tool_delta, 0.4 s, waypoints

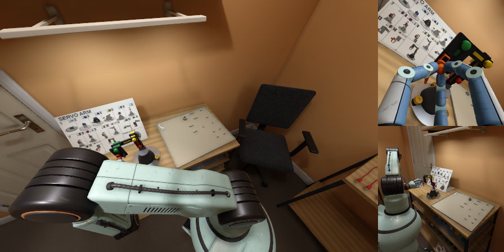R -334 571 271, -42 -4 91, 89 -22 40, 13, tips 0 -14 146, 13 7 147, -13 7 146. Base. Head -48 48. Camera 1553, 0 74 67, 100 0 0

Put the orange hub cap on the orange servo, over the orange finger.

R500500502499500500487t500505498i492496496m509496495 B500500500
